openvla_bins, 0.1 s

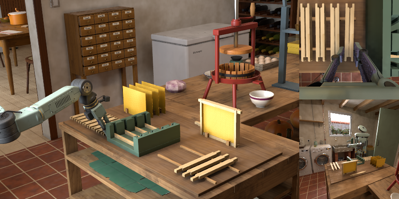R -190 136 1936, 38 76 52, 62 21 -76, 27. Base. Camera 1583, -5 -95 -31

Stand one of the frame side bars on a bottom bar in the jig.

128 129 128 128 128 128 58 128 128 128
